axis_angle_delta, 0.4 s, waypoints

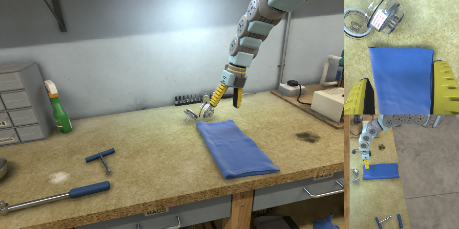R 753 -34 93, 15 24 -96, -24 -93 -27, 84. Base. Camera 228 559 444, 75 -50 -43, -58 -81 -8

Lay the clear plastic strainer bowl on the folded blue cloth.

position: 2.9 -1.4 0.2; rotation: -0.03 -0.72 0.70 15.0; gripper: 8.7
base: 0.0 0.0 0.0
